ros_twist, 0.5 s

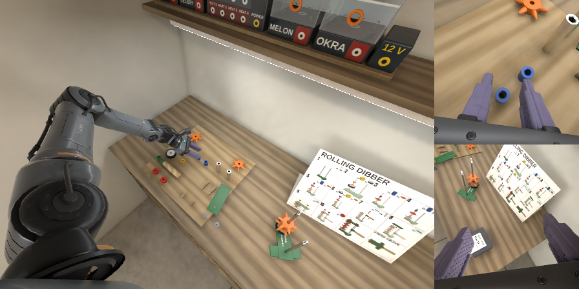R 542 -398 553, 30 66 -69, 94 -10 32, 94. L 399 573 66, 59 -39 -71, -55 -83 0, 38. Base. Camera 200 63 838, 32 52 -79, 85 -53 0

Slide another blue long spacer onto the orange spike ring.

right_twist: {linear: {x: 0.000, y: 0.000, z: 0.000}, angular: {x: 0.00, y: 0.00, z: 0.00}}
right_gripper: {position: 0.094}
left_twist: {linear: {x: 0.001, y: 0.001, z: -0.064}, angular: {x: 0.00, y: 0.00, z: 0.00}}
left_gripper: {position: 0.038}
cmd_vel: {linear: {x: 0.000, y: 0.000}, angular: {z: 0.000}}
